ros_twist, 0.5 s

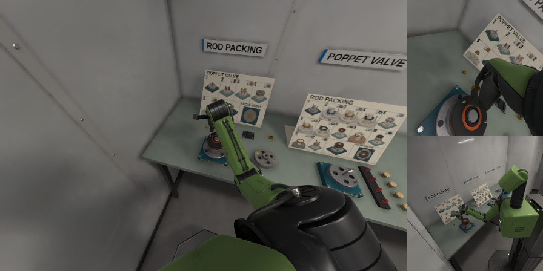R 546 -288 137, 1 0 -100, 87 -50 1, 6, tips 18 32 107, 18 60 108, 6 45 63, -10 43 56. Base. Head -26 49. Camera 120 -34 638, 59 -29 -75, -44 -90 0

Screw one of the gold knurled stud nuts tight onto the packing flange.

twist: {linear: {x: -0.033, y: 0.001, z: 0.002}, angular: {x: 0.00, y: -0.01, z: -0.03}}
gripper: {position: 0.000}
thumb: {thumb_x: 0.000, thumb_y: -0.009, thumb_z: 0.004}
index: {index_x: 0.000, index_y: 0.006, index_z: 0.004}
middle: {middle_x: 0.000, middle_y: 0.000, middle_z: 0.000}
ring: {ring_x: 0.000, ring_y: 0.000, ring_z: 0.000}
cmd_vel: {linear: {x: 0.000, y: 0.000}, angular: {z: 0.000}}
head: {pan: 0.00, tilt: 0.00}
